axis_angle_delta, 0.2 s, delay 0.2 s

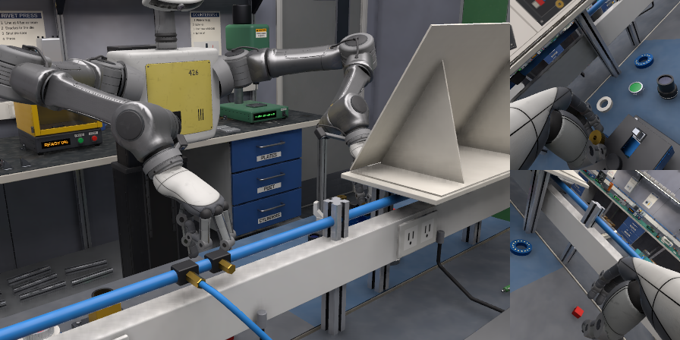R 793 -354 142, 0 0 -100, 95 32 0, 32, tips 15 26 134, 26 75 136, 7 75 136, -11 43 71. L 713 146 85, -1 2 -100, -97 26 1, 17, tips 16 -34 134, 25 -67 135, 6 -67 135, -11 -44 64. Camera 1452 -762 501, -76 59 -27, 62 79 -2

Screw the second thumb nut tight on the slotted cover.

right position: 0.0 0.0 0.0; gripper: 3.3; thumb: 0.0 0.0 0.0; middle: 0.0 0.0 0.0; ring: 0.0 0.0 0.0
left position: 0.2 0.2 0.1; rotation: -0.03 0.01 -1.00 31.8; gripper: 0.2; thumb: 0.0 -1.3 -0.4; index: -0.1 0.6 -0.2; middle: 0.0 0.6 -0.3; ring: 0.0 -0.1 -0.3
